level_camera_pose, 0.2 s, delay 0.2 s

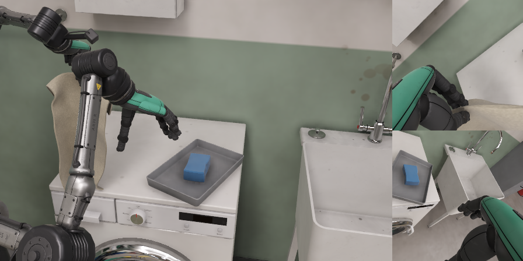R -99 447 756, 0 100 0, 81 0 58, 96, tips 15 -12 123, 21 106 124, 4 106 125, -13 107 122, -28 104 102. L -297 421 1033, 2 99 15, -19 15 -97, 2, tips 16 -26 124, 23 -44 124, 6 -42 123, -10 -43 56, -22 -42 51. Camera 788, 1 49 87, 100 -3 0
R475612439500600500581500558096t500500500i500500500m500500500r500500500l500500500 L426605508502599515481515403002t500500500i500500500m500500500r500500500l500500500

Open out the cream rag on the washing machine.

L426605508502599515481515403000t503462484i494515492m497513491l501501501
